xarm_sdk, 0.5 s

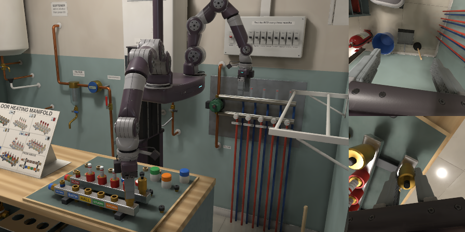R 249 -666 969, 0 0 -100, 68 -73 0, 31. L 323 257 1153, 0 0 -100, 0 100 0, 94. Base. Camera 847 -1416 1505, -48 83 -28, 87 50 0
right.set_servo_cartesian([248.6, -665.5, 968.8, 179.9, 0.0, 42.7])
right.set_gripper_position(279)
left.set_servo_cartesian([323.3, 256.6, 1153.4, 180.0, -0.1, 180.0])
left.set_gripper_position(850)
base.move(0.0, 0.0, 0.0)

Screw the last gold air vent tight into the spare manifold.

right.set_servo_cartesian([249.1, -665.7, 968.5, 180.1, 0.1, -6.3])
right.set_gripper_position(0)
left.set_servo_cartesian([323.0, 256.4, 1153.5, 180.0, -0.1, 180.0])
base.move(0.1, 0.0, 0.0)
